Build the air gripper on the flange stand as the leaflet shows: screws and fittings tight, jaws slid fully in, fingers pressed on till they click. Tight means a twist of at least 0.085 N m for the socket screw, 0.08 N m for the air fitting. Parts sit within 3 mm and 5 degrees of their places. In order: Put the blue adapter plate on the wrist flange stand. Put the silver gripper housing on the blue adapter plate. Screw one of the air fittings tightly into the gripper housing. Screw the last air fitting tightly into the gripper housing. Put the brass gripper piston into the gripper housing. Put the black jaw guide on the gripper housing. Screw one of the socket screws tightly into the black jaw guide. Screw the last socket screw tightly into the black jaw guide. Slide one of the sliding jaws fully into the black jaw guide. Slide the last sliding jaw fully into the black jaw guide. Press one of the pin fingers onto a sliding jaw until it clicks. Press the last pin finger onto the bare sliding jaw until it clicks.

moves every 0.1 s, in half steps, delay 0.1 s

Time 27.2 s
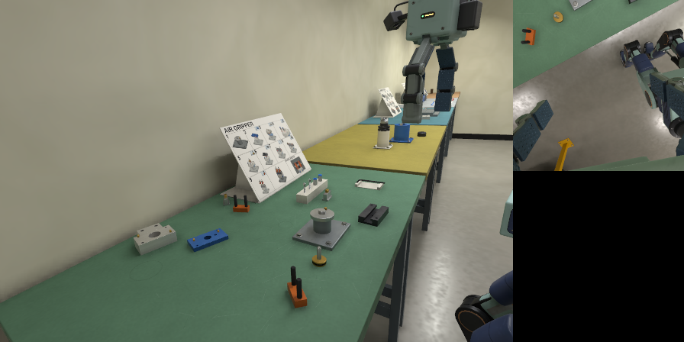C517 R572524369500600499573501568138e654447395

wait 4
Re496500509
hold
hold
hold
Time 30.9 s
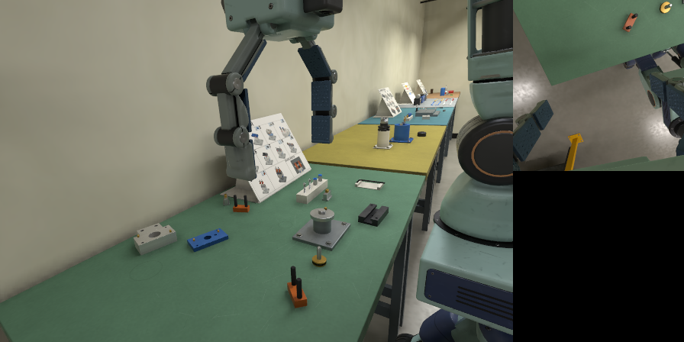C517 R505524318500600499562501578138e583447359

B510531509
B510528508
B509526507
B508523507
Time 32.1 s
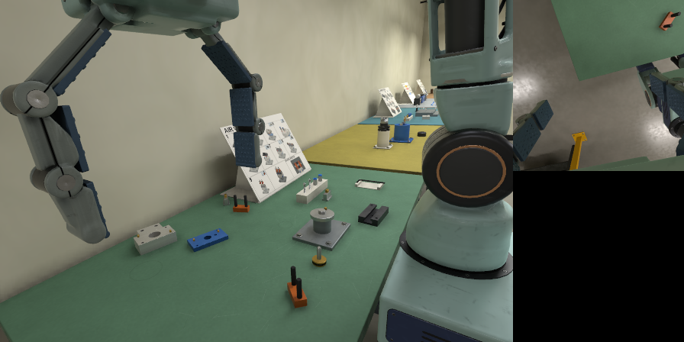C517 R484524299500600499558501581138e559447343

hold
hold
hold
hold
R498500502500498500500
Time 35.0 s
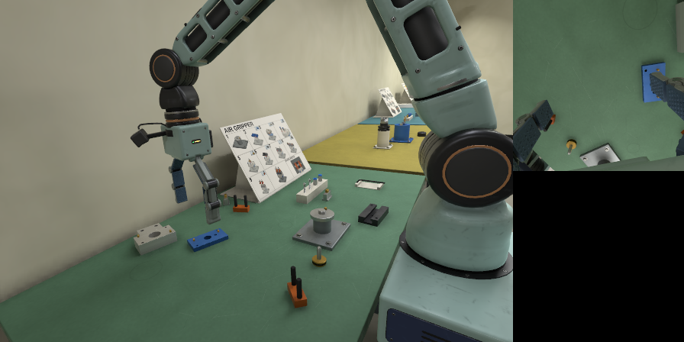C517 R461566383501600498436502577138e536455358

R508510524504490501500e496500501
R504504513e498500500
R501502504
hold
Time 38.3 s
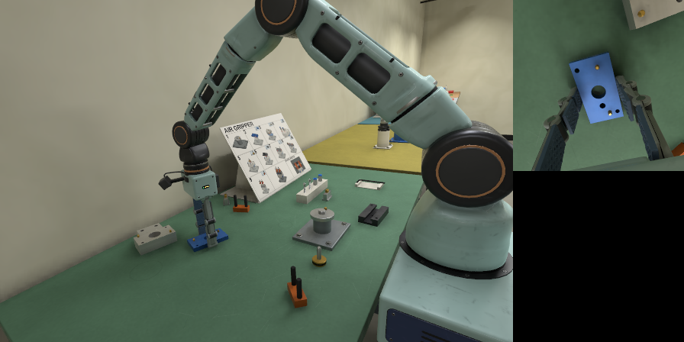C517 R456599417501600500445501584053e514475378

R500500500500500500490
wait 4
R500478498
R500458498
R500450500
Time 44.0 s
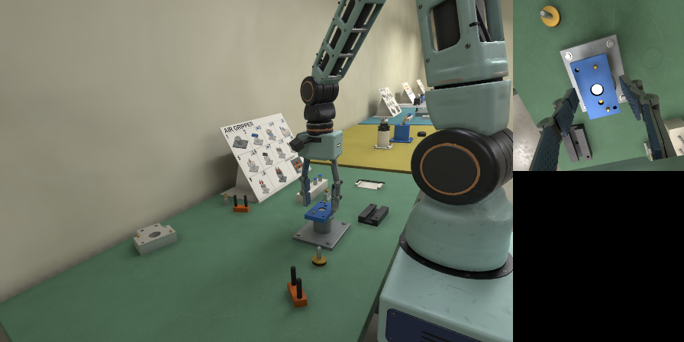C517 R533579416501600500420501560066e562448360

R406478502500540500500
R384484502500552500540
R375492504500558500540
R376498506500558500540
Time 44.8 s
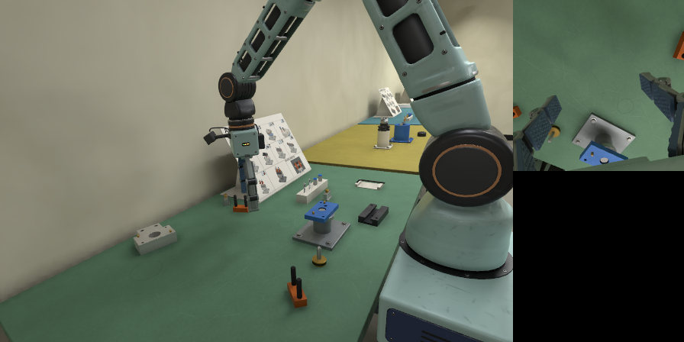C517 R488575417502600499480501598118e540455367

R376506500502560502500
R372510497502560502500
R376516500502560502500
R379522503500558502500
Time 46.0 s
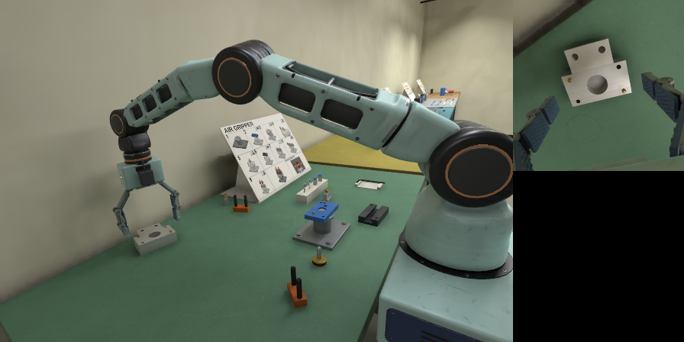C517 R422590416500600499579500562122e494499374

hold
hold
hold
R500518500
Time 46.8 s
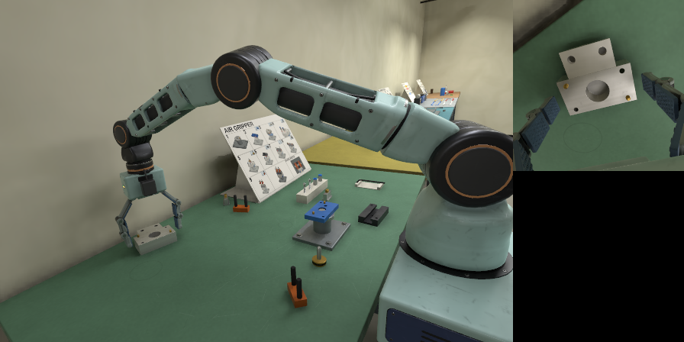C517 R422597416500600499579501561122e493501374

R500508500
hold
hold
R500500500500500500460
R500500500500500500460
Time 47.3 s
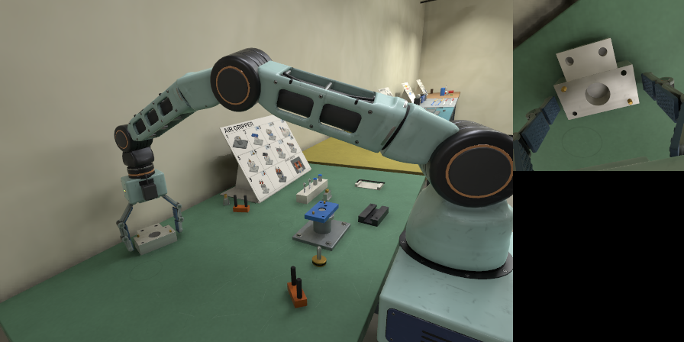C517 R422599416500600499579501561122e493502374

R500500500500500500460
R500500500500500500460
R500500500500500500460
R500500500500500500490
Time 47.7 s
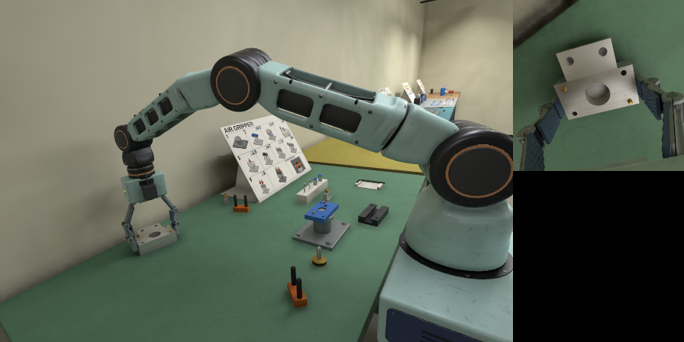C517 R422599416500600499579501561100e493502374

R500500500500500500490
R500500500500500500490
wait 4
R498478500
R498454500
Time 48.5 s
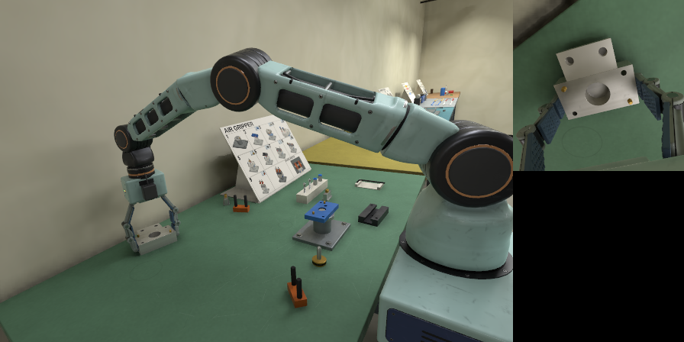C517 R422599416500600499579501561099e493502374

R496440499
R498444500
R500466500
R500486502
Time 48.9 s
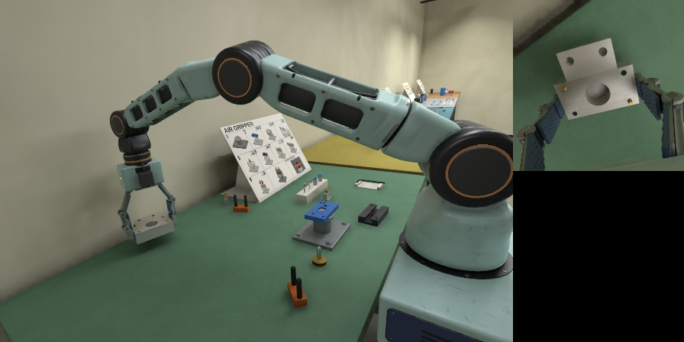C517 R421589416500600498579501561099e494499374

hold
hold
R516478501502512500500
R538462501502530500500
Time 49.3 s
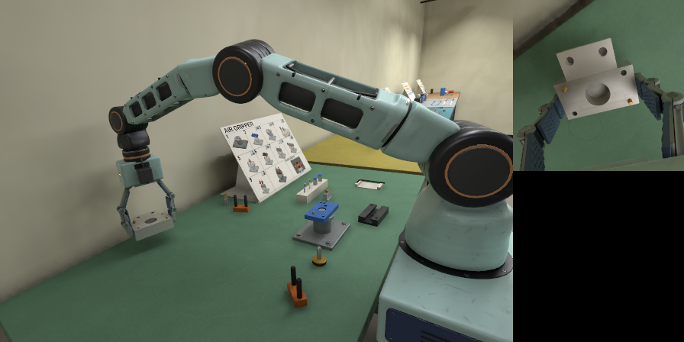C517 R421588416500600498579501561099e494498374

R574450498502554502500
R603454494500574500500
R619460497500586500500e558410452
R624466500500592498500
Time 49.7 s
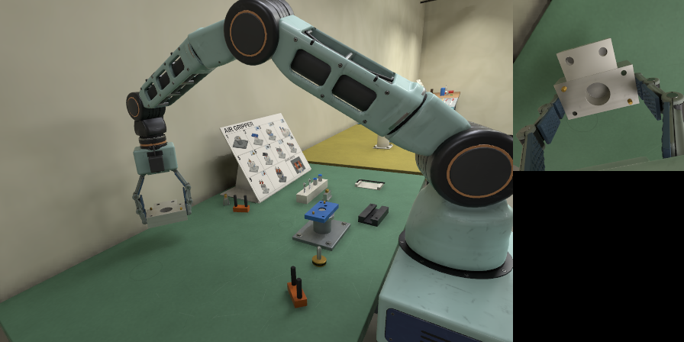C517 R436580415499600499596501527099e503481368

R628466503500594498500
R627466505500592498500
R629474505498592498500
R630482501498592498500
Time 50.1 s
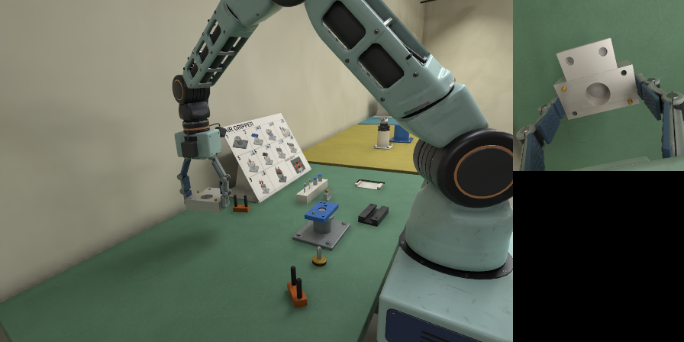C517 R463573415498600500590502457099e518465358

R629486499500592498500
R629490499501592496500
R628492503499592496500
R631494505498592498500
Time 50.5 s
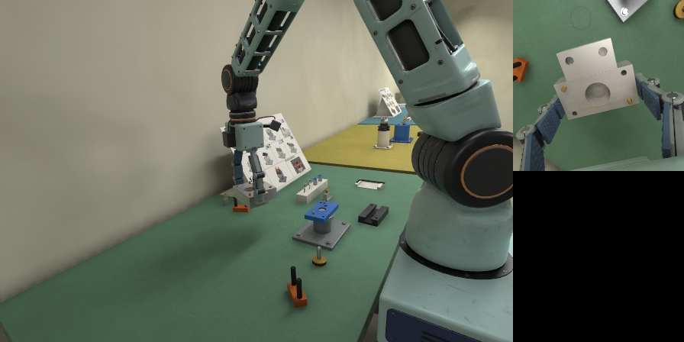C517 R491571415498600501540502409099e533455353

R631494505500590498500
R628498503500590498500e561482490
R614506500499578496500e548488495
R592516498499562496500e532492502
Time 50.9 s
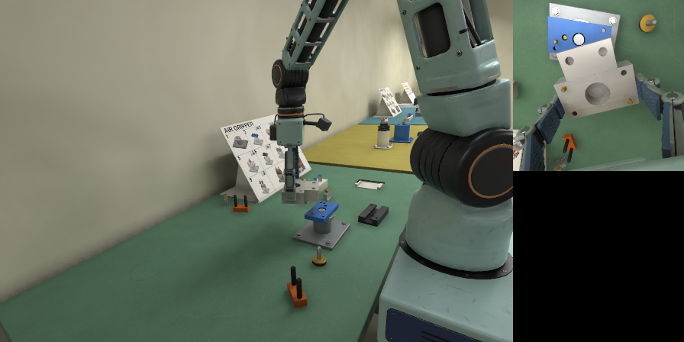C517 R519570416498600501471500404099e549449350

R559526501501540496500e497502506
R526528501501516496500e470508506
R507516504501504496500e471508504
Re487504502
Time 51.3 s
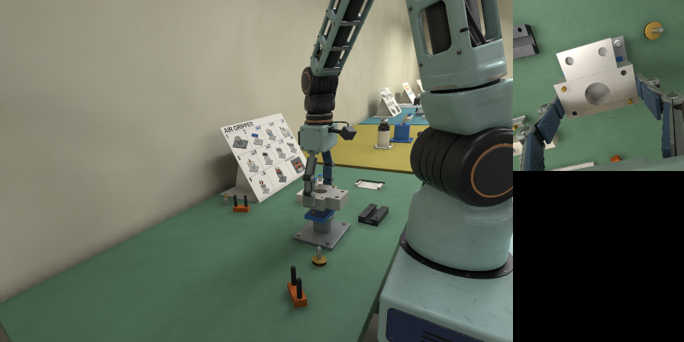C517 R532576415499600501442500418099e551449351

hold
R500496500
hold
hold
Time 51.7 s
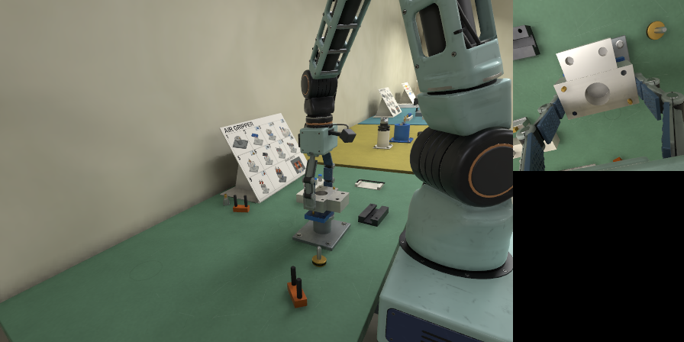C517 R532577416500600501442501419099e550449351

R500502500
R500506500
R500506498
R500504498
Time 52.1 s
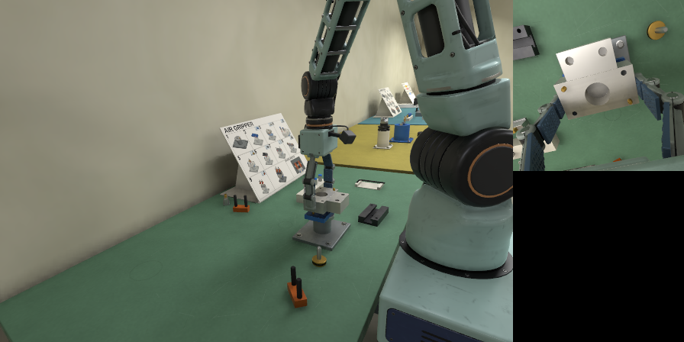C517 R532578416500600501442501419099e548449352

R500504500
R500504500
R500502500
hold
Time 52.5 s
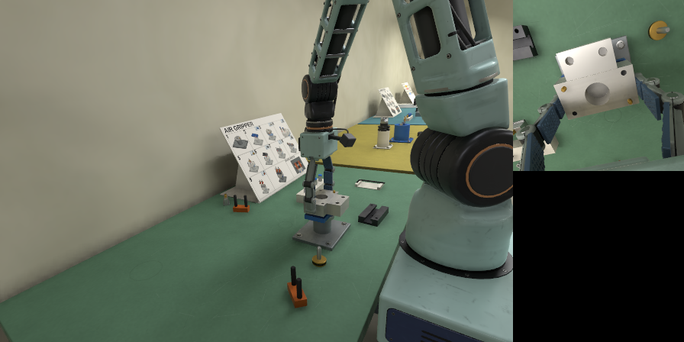C517 R533579416500600501442501419099e547450352

hold
R500506500
R500512500
hold
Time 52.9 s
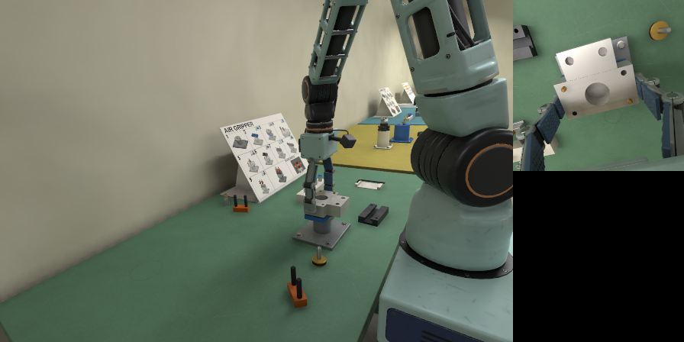C517 R533581416500600501442501418099e546450353

hold
hold
R500508500500498500514
R500508500500498500513
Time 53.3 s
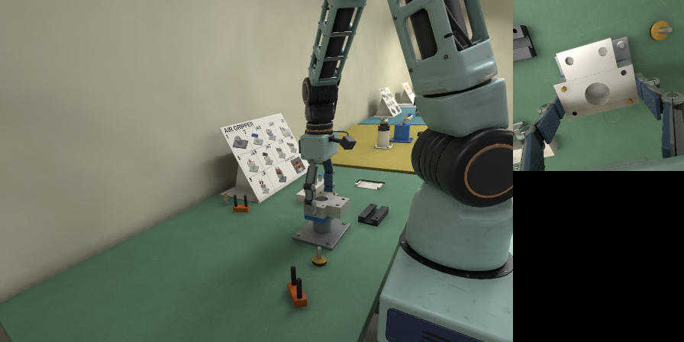C517 R533581416500600501442501418099e545450353

hold
hold
hold
hold
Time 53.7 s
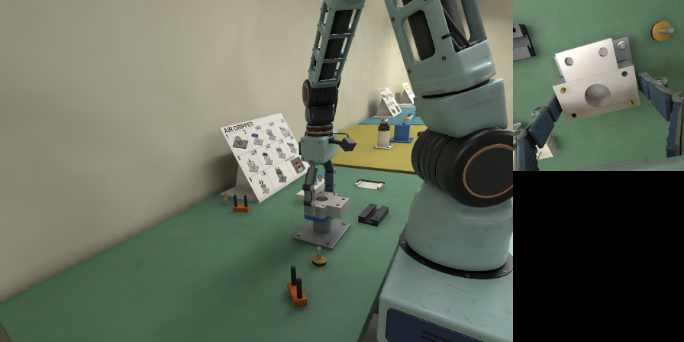C517 R533582416500600501443501418113e544451353

R500476498
R502456502
R502452523
R500460551
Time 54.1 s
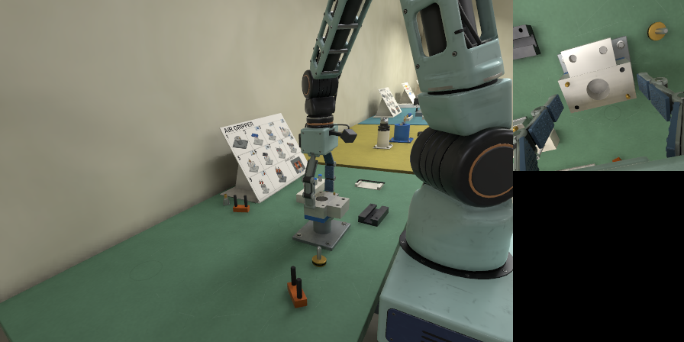C517 R533577416500600501443501418113e550449351

R498468583
R499478600
R497490589
R498498563
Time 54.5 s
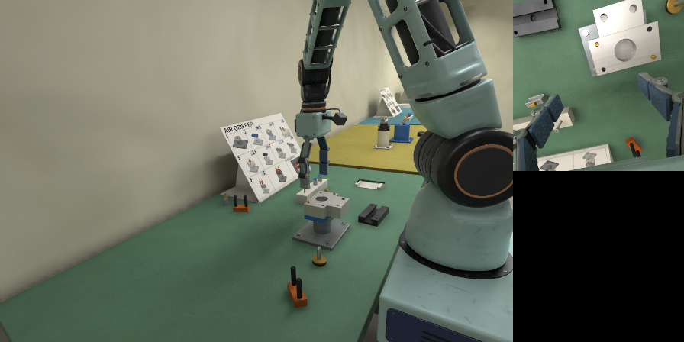C517 R533570434500600501443500418113e540453358

R500500533
hold
R500500500
hold
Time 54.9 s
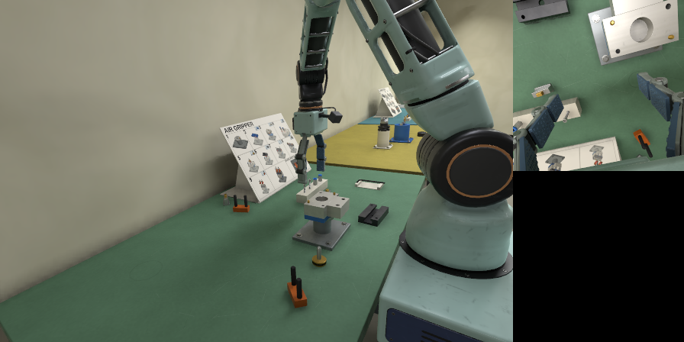C517 R532570440500600501443500418113e534456364

B499500500
B490499500
B475499500
B462498501
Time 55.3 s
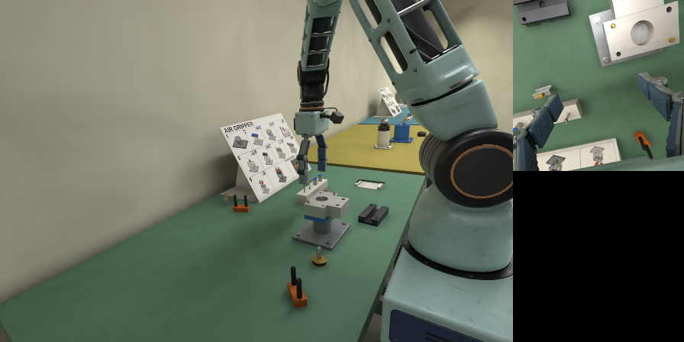C517 R534570439500600501443501418113e536456363

B458498501
B464498501
B478499500
hold
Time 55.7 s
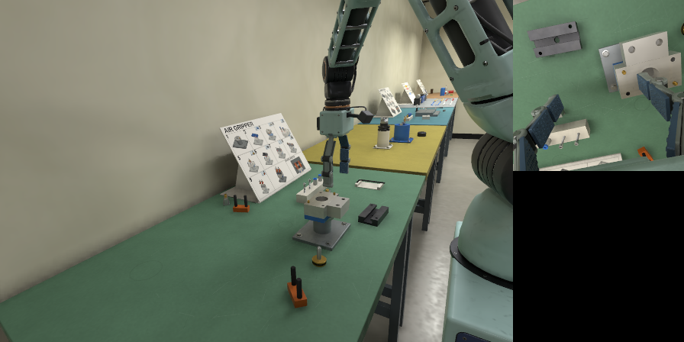C517 R549569429500600501443501418113e549456354

hold
hold
hold
hold
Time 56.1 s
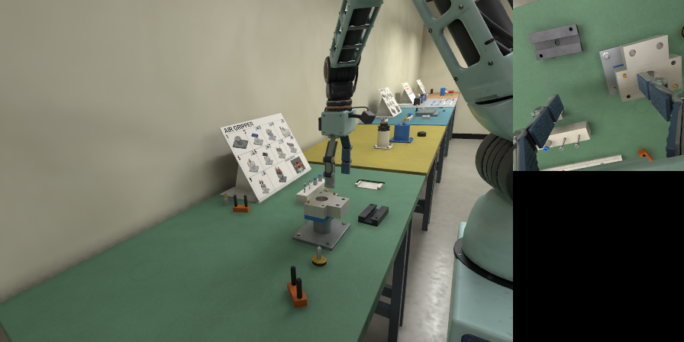C517 R549570429500600501443501418113e551456353

hold
R499500524500486500500
R497500548500468500500
R495502566500444500500
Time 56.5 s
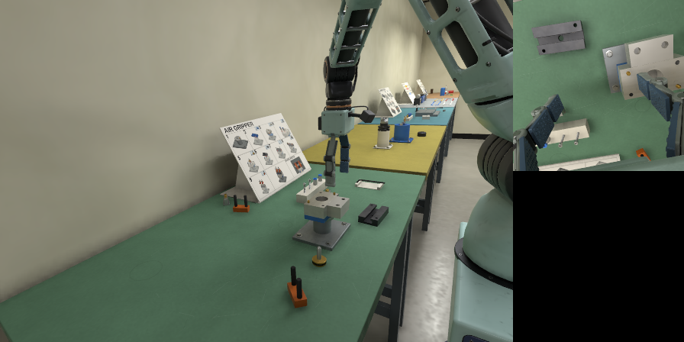C517 R549569433500600501449501414113e550457355

R495502577500422500460
R494502580500412500460
R492504582502406500460
R492504582502404502460
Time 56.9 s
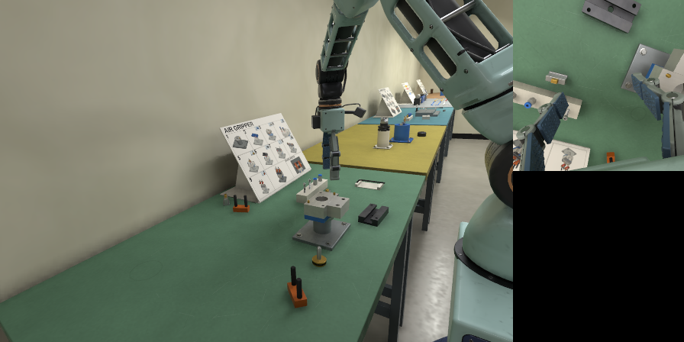C517 R548570449500600500506500400093e549463368

R494504582502404502460
R494506584502404500464
R494508582502404500500
R494512580502404502500
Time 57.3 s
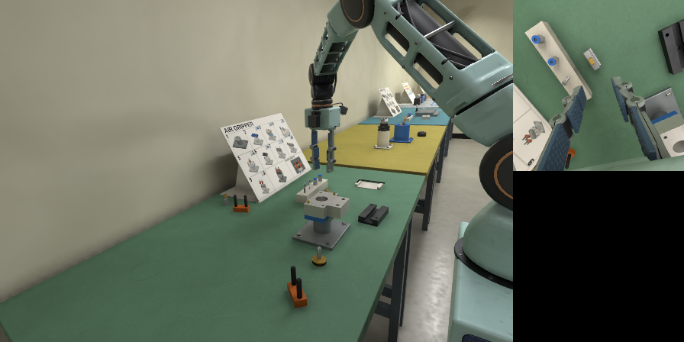C517 R547571467500600499572500430037e551471384

R495516577502408502500
R494526572502420500500
R495534566502436500500
R495540544502462500500
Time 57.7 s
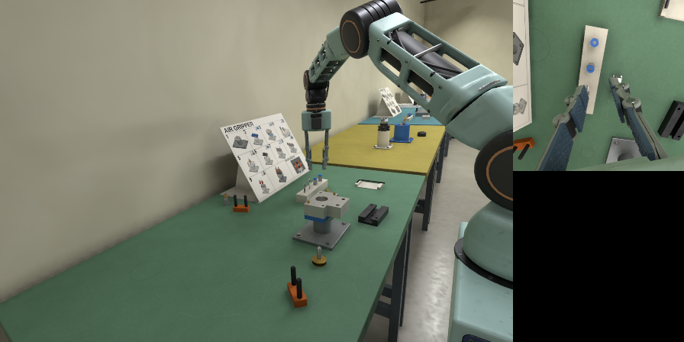C517 R547576484500600499599500488036e556482399

R497538518502486500500
R495522503
R500508500502500500500
hold
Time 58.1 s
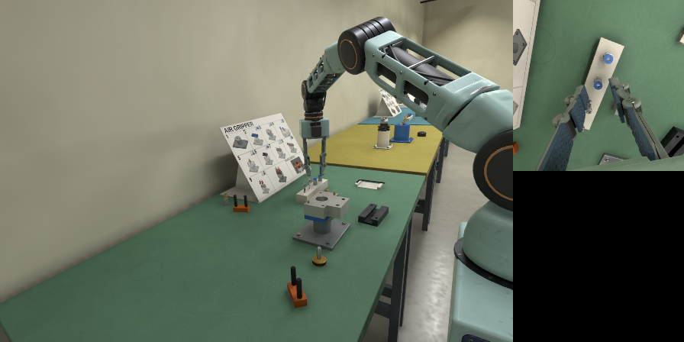C517 R546582488500600499600500500036e556490405

hold
hold
R498512500
R498524502
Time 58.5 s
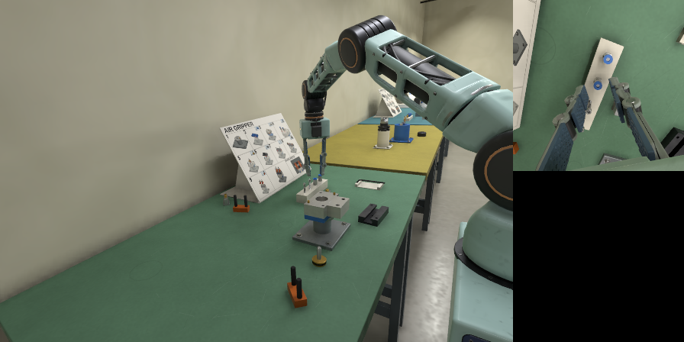C517 R547582488499600500600501500036e556489404

R498530502
R500526500
hold
R500504498
